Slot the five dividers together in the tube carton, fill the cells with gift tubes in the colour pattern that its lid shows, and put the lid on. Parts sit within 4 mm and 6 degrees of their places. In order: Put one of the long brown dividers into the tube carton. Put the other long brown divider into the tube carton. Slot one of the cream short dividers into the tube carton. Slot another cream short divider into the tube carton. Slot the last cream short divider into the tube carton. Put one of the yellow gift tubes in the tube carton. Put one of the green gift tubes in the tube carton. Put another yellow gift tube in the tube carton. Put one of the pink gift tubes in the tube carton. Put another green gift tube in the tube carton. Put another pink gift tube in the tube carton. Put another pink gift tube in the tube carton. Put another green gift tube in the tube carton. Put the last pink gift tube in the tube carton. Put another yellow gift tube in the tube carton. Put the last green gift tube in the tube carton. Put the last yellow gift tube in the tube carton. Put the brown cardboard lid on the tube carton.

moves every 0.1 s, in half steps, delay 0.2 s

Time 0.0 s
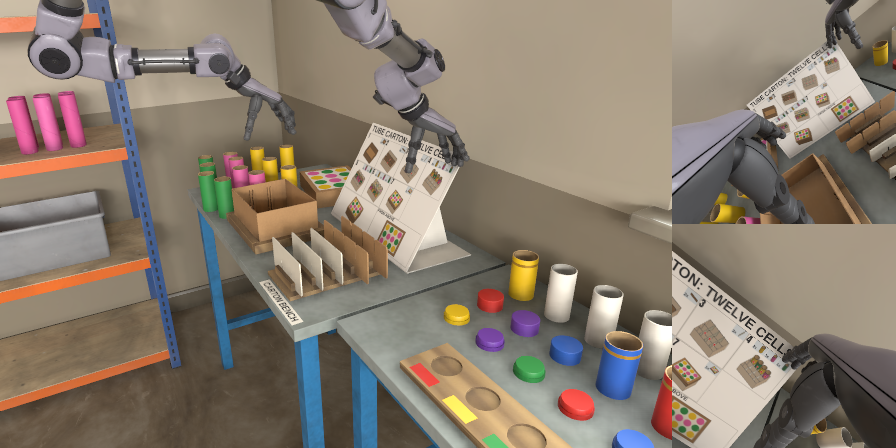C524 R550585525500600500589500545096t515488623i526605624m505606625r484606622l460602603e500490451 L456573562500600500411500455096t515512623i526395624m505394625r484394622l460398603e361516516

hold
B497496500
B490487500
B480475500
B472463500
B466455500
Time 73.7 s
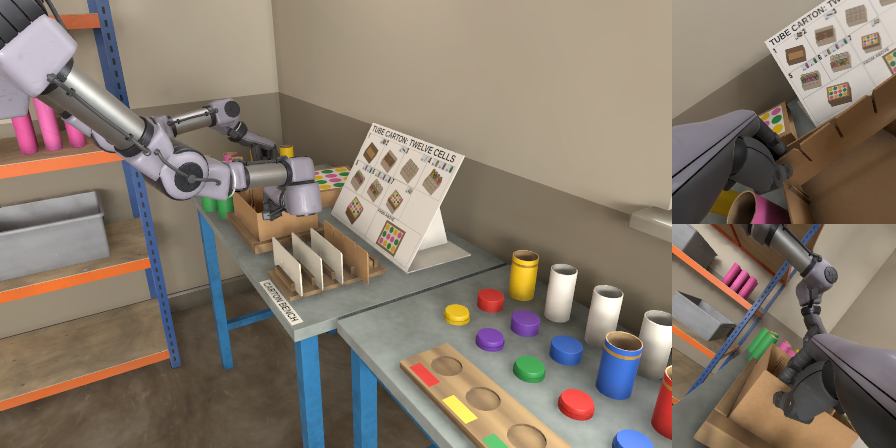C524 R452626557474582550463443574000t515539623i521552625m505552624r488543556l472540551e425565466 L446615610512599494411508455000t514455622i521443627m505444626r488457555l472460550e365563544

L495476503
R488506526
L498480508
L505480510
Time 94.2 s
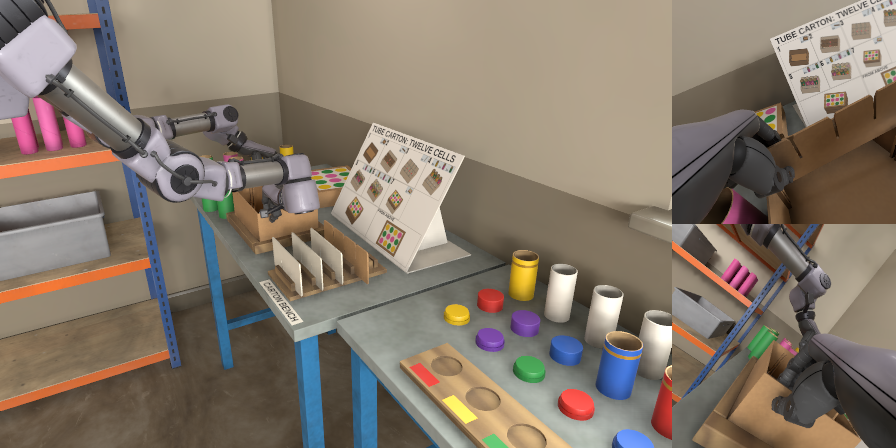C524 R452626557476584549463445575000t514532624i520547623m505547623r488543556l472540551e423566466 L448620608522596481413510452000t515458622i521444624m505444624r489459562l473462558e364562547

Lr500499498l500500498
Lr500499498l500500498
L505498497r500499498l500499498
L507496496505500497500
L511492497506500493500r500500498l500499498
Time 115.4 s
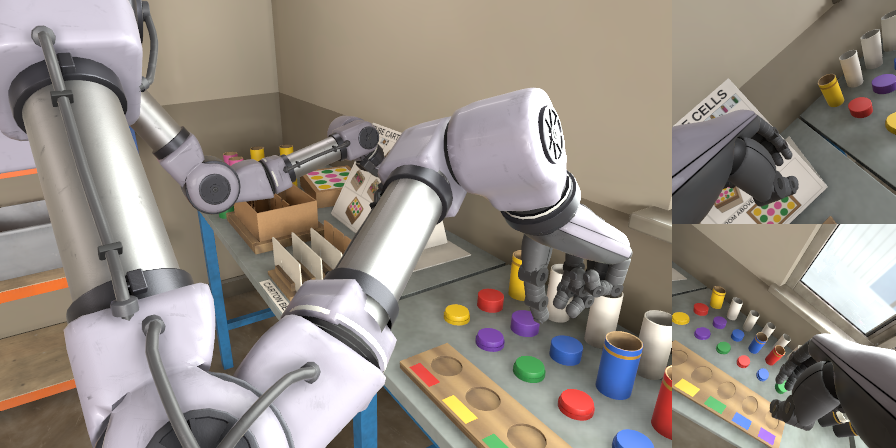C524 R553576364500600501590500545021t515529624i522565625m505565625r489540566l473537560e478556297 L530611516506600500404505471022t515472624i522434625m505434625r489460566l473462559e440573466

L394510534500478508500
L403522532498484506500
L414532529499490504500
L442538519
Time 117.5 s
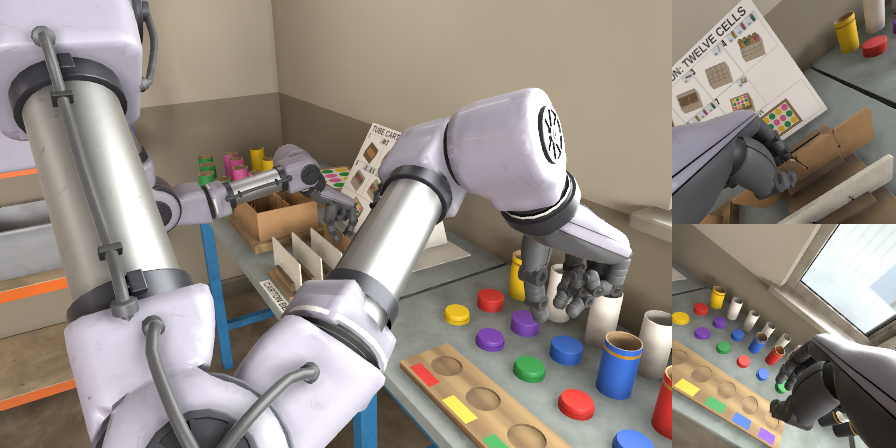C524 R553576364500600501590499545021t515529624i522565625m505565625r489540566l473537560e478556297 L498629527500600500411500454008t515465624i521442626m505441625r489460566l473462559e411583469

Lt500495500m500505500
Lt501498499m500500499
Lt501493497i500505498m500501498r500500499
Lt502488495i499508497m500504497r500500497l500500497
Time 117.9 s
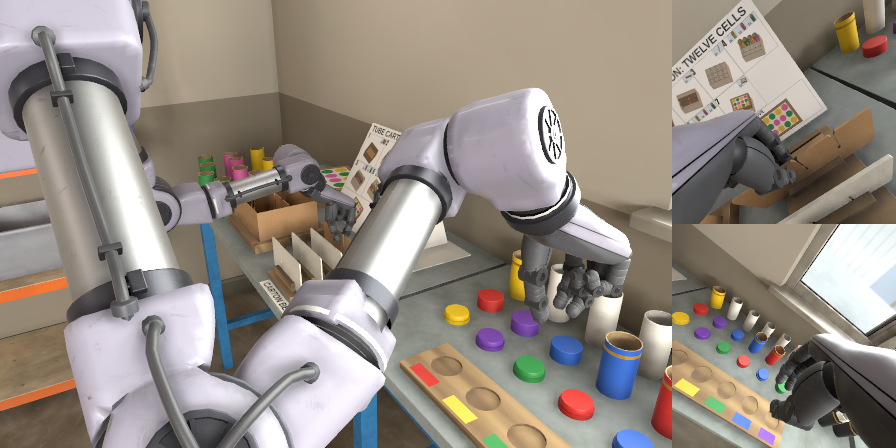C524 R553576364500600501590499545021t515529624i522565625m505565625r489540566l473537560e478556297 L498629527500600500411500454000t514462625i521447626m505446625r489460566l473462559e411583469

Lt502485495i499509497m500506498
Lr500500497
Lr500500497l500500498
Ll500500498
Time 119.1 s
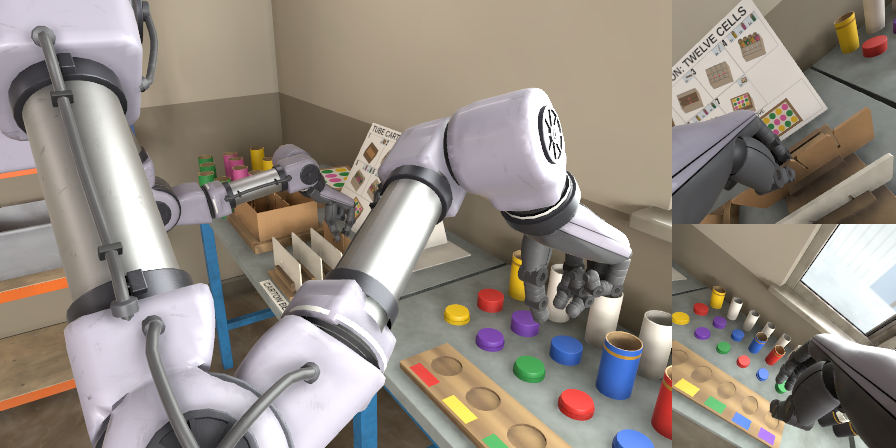C524 R553576364500600501590499545021t515529624i522565625m505565625r489540566l473537560e478556297 L498629527500600500411500454000t515461624i521447626m505447625r488459557l473461553e411583469

L484412520r500499499l500499500
L465416542
L449430560
L435450573501502498500
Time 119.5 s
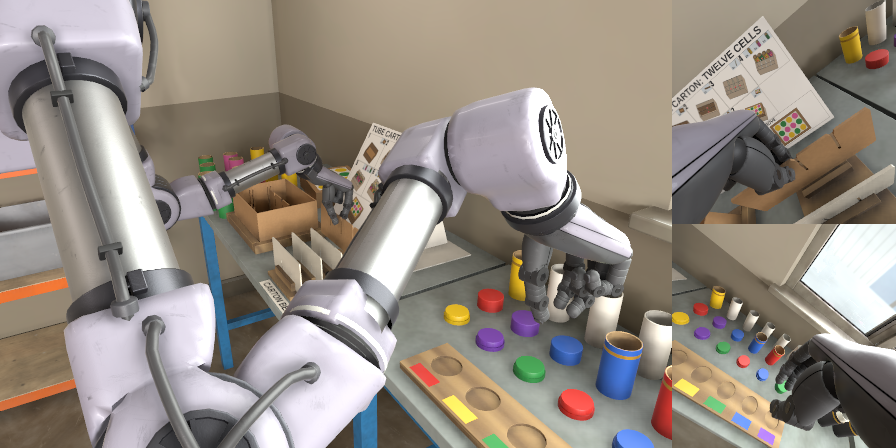C524 R553576364500600501590499545021t515529624i522565625m505565625r489540566l473537560e478556297 L496616528500600500411500454000t515460624i521447626m505447625r488458557l472460551e410583472

L429466579501504496500
L426478582
L425486584499504496500
L426492582
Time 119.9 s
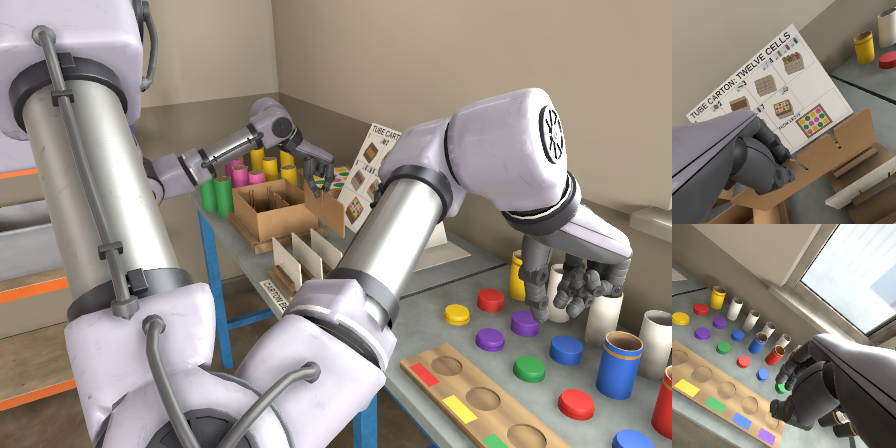C524 R553576364500600501590499545021t515529624i522565625m505565625r489540566l473537560e478556297 L484605542501600501410502455000t515460624i521447626m505447625r488457556l472460551e395578490

L423496584501502496500
L425498584501502496500
L425500584501502496500
L423502586501504496500
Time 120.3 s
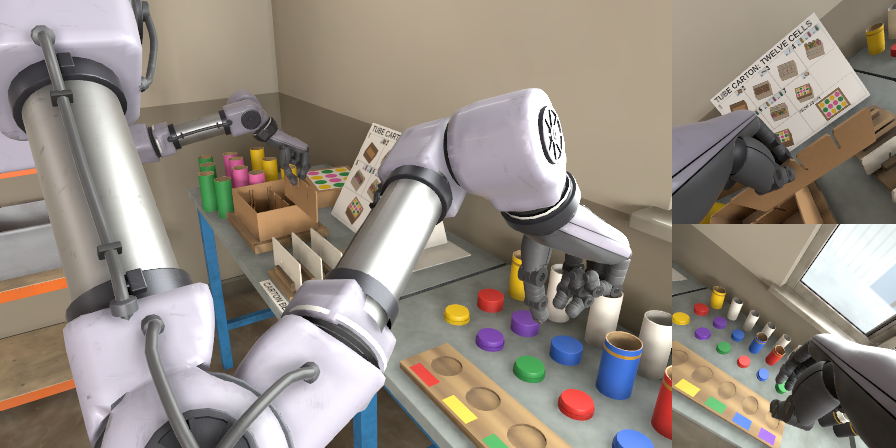C524 R553576364500600501590499545021t515529624i522565625m505565625r489540566l473537560e478556297 L469603559504600501410504457000t515460624i521447626m505447625r488457556l472460551e374562509

L423502584502504494500
L428500581
L434500574
L450500558
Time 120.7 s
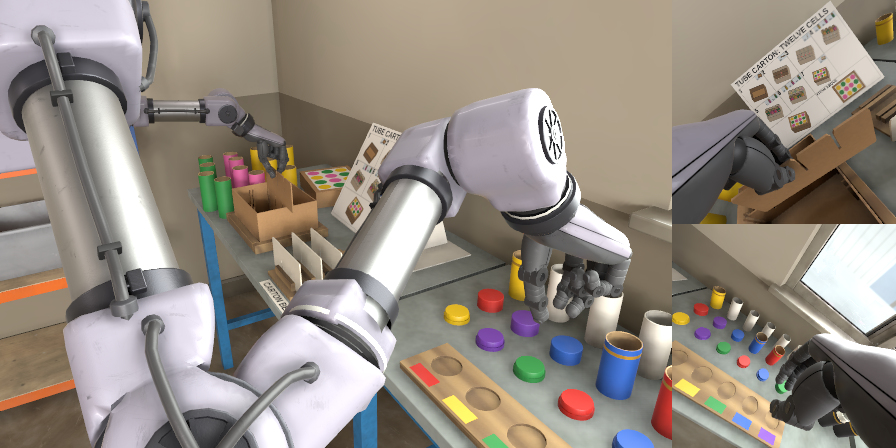C524 R553576364500600501590499545021t515529624i522565625m505565625r489540566l473537560e478556297 L454603576507600502409507460000t515460624i521447626m505447625r488457556l472460551e362542521

L465502540
L482502518
hold
L499500502
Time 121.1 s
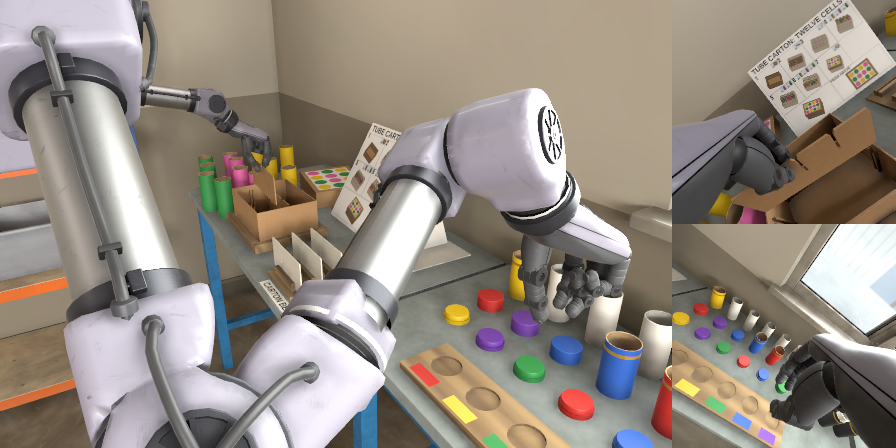C524 R553576365500600501590500545021t515529624i522565625m505565625r489540566l473537560e478556297 L443603588508600502409508460000t515460624i521447626m505447625r488457556l472460551e360532525

hold
hold
L501504498496494499500
L499508498492488500500
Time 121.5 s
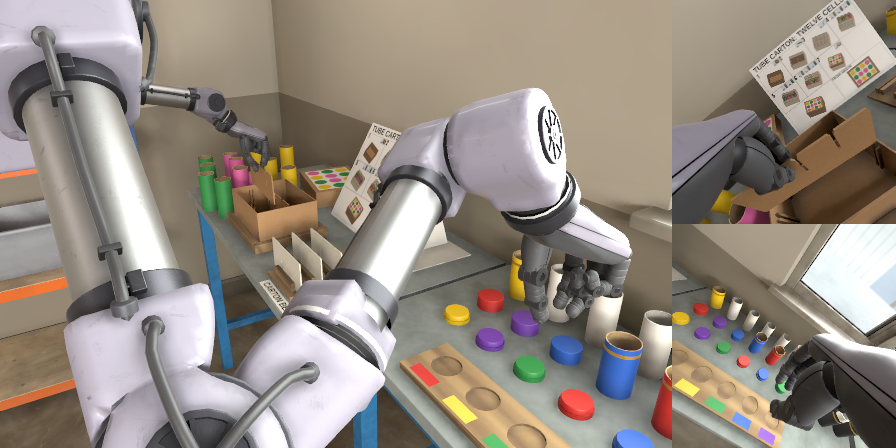C524 R553576364500600501590499545021t515529624i522565625m505565625r489540566l473537560e478556297 L442603589507600502409508460000t515460624i521447626m505447625r488457556l472460551e360532525

L499512498492490500500
L499514502496496499500t501487495i499509496m500504498
L499512504
L496510505
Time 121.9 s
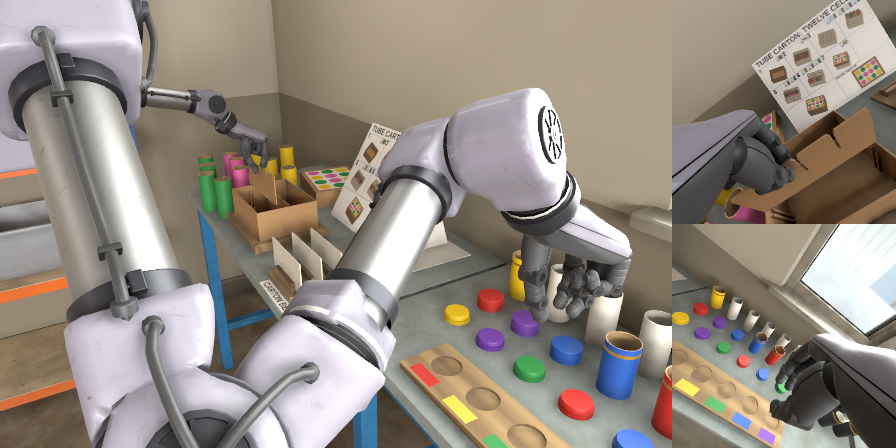C524 R553576364500600501590500545021t515529624i522565625m505565625r489540566l473537560e478556297 L442604589508600498411506455000t515460624i521447626m505447625r488457556l472460551e361534525

L499508502502500501500
L501510498504500501500
L502510494505500504500
L502512494505500504500
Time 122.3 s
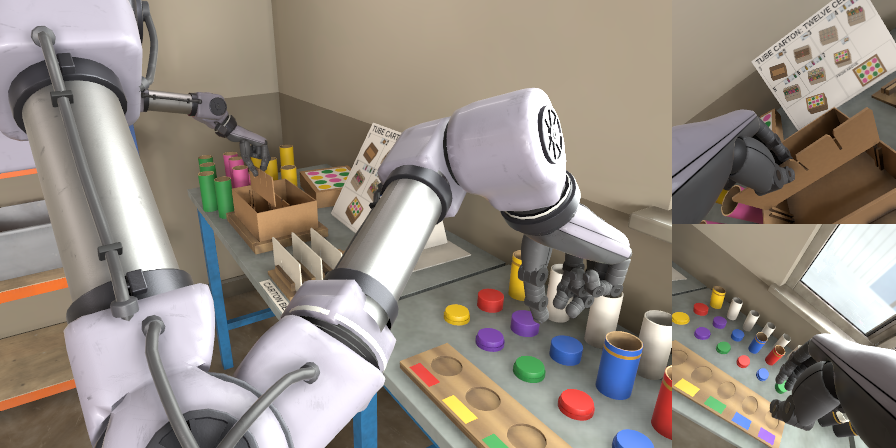C524 R553576364500600501590499545021t515529624i522565625m505565625r489540566l473537560e478556297 L442606589508600498411506454000t514460624i521448625m505447625r488457556l472460551e362537524

L503512497
L502514499502500501500
L500510500
hold
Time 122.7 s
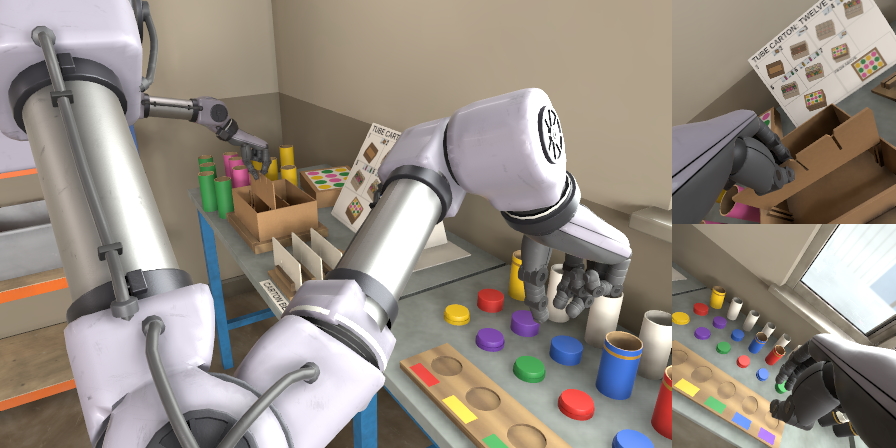C524 R553576364500600501590499545021t515529624i522565625m505565625r489540566l473537560e478556297 L442609589506600501411506455000t514460624i521448625m505447625r488457556l472460551e362540522

hold
L501500498
hold
hold
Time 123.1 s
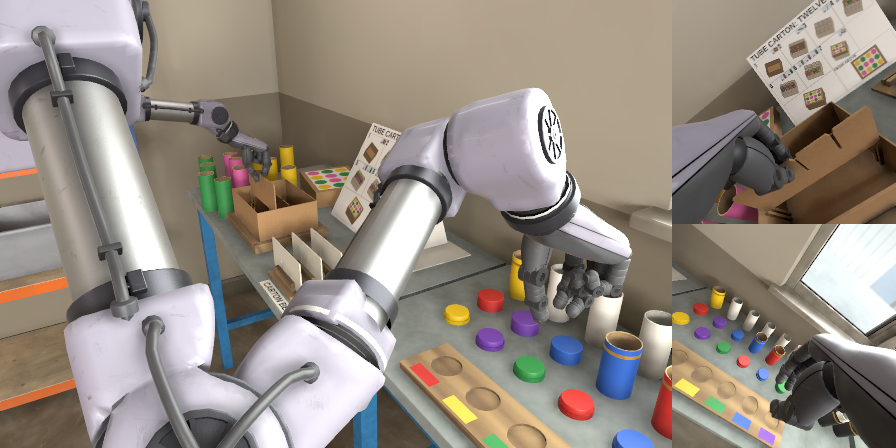C524 R553576364500600501590499545021t515529624i522565625m505565625r489540566l473537560e478556297 L442610589506600502411506455000t514460624i521448625m505447625r488457556l472460551e362541522

L500496500
L500492500502500499500
L500494500504498499500
hold
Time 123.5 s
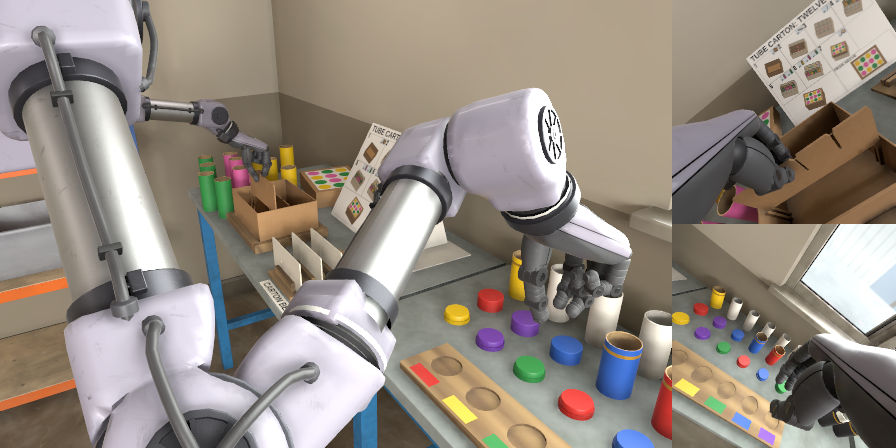C524 R553576364500600501590499545021t515529624i522565625m505565625r489540566l473537560e478556297 L442610588506600502411506455000t514460624i521448625m505447625r488457556l472460551e362541522

L501502498502498501500
L501504498504500501500
L501506498
L501506498502500501500
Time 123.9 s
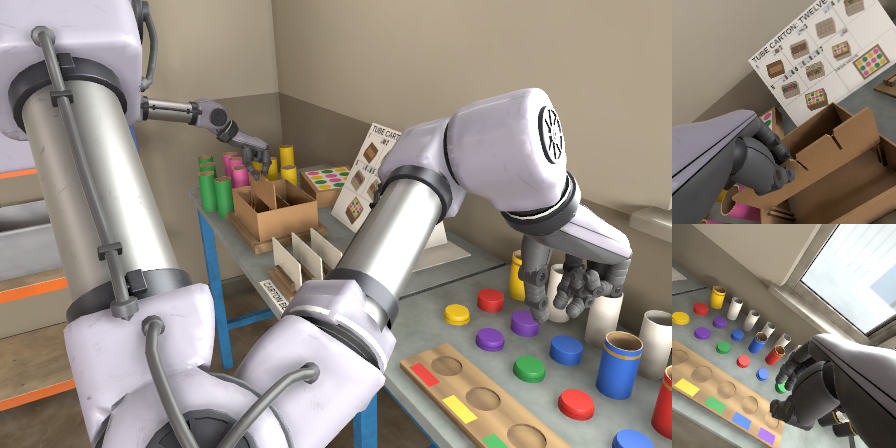C524 R553576364500600501590499545021t515529624i522565625m505565625r489540566l473537560e478556297 L442609588506600504412507454000t514460624i521448625m505446625r488457556l472460551e361540522

hold
hold
hold
L500510500
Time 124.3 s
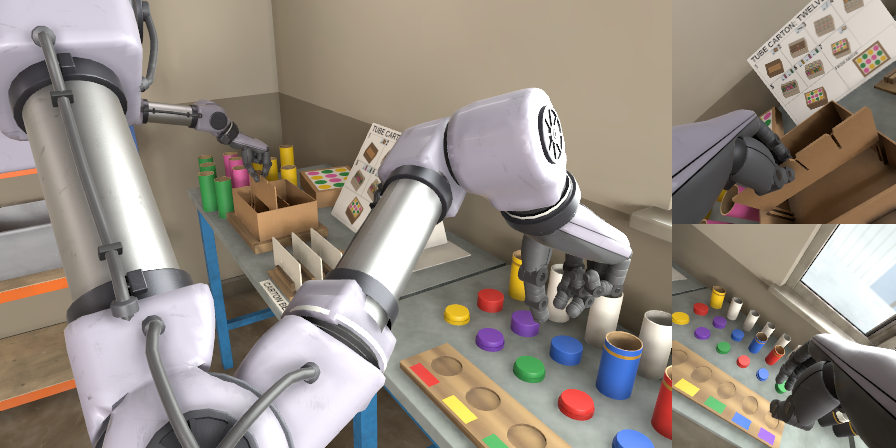C524 R553576364500600501590499545021t515529624i522565625m505565625r489540566l473537560e478556297 L442610588506600506412508454000t514460624i521447626m505447625r488457556l472460551e361541521

L500522500500498500500
L500534500
L500542500
L500548500
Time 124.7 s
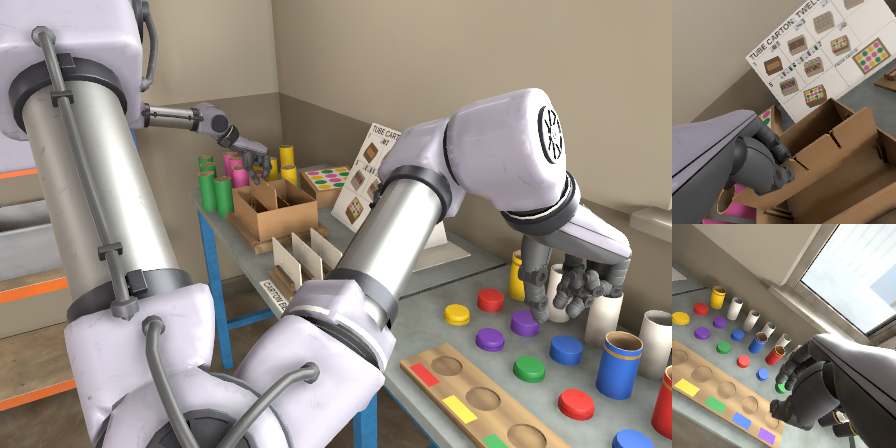C524 R553576364500600501590500545021t515529624i522565625m505565625r489540566l473537560e478556297 L442613588506600506412508453000t514460624i521448625m505446625r488457556l472460551e362544520

L500554500
L500554500
L500552500
L500540500
